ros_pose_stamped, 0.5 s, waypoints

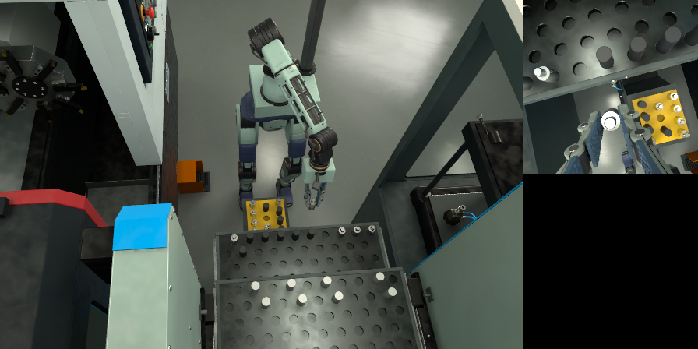R 557 37 354, 27 -2 -96, -5 -100 0, 24. Base. Camera 1144 -276 1723, -46 10 -88, 13 99 4
pose: {position: {x: 0.5574, y: 0.0366, z: 0.3543}, orientation: {x: 0.990, y: -0.024, z: 0.135, w: 0.005}}
gripper: {position: 0.0238}
base: {forward: 0.0000, left: 0.0000, turn_left: 0.000}

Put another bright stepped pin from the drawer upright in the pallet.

pose: {position: {x: 0.4896, y: -0.0645, z: 0.2118}, orientation: {x: 0.991, y: -0.023, z: 0.131, w: 0.004}}
gripper: {position: 0.0141}
base: {forward: -0.0002, left: 0.0000, turn_left: 0.000}
